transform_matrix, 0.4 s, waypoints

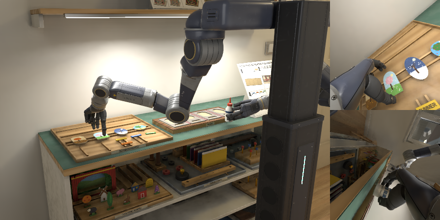R 338 -177 891, 87 31 -38, -34 94 -1, 31, tips 14 21 124, 23 67 125, 7 68 125, -10 42 58, -21 41 53. L 520 414 885, 0 0 -100, -100 1 0, 86, tips 15 4 124, 24 -97 126, 7 -97 125, -10 -40 66, -21 -39 59. Base. Camera -711 851 1337, 82 -51 -28, -53 -85 -1
right matrix: -0.357 -0.338 0.871 0.338 -0.136 0.941 0.310 -0.177 -0.924 -0.007 -0.382 0.891; gripper: 0.031; thumb: 0.014 0.021 0.124; index: 0.023 0.067 0.125; middle: 0.007 0.068 0.125; ring: -0.010 0.042 0.058; little: -0.021 0.041 0.053
left matrix: -0.006 -1.000 -0.001 0.520 -1.000 0.006 -0.001 0.414 0.001 0.001 -1.000 0.885; gripper: 0.086; thumb: 0.015 0.004 0.124; index: 0.024 -0.097 0.126; middle: 0.007 -0.097 0.125; ring: -0.010 -0.040 0.066; little: -0.021 -0.039 0.059
base: 0.000 0.000 0.000

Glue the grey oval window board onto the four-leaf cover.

right matrix: -0.357 -0.338 0.871 0.338 -0.135 0.941 0.310 -0.177 -0.924 -0.007 -0.382 0.884; gripper: 0.017; thumb: 0.015 0.029 0.123; index: 0.023 0.065 0.125; middle: 0.006 0.064 0.124
left matrix: -0.006 -1.000 -0.001 0.520 -1.000 0.006 0.000 0.414 0.000 0.001 -1.000 0.885; thumb: 0.015 0.004 0.125; index: 0.024 -0.098 0.125
